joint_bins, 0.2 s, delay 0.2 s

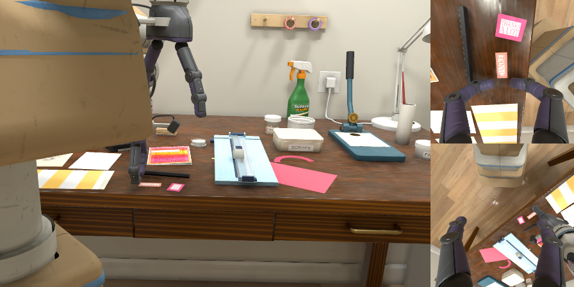R joints 107 -14 -91 93 -84 15 108, 283 20 215, 0 0 -100, 0 100 0, 126, tips 0 -74 146, 0 74 147. L joints 87 19 -121 101 -59 -10 -145, 337 186 11, 0 0 -100, -71 -71 0, 24, tips 0 21 130, 0 -20 131. Torso joints 504. Camera -125 -477 336, 69 66 -29, 70 -72 3

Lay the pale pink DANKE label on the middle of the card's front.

128 128 128 128 128 128 128 255 128 128 128 128 128 128 128 128 128 128 128 128 128 49 128 128 128 128 128 128 128
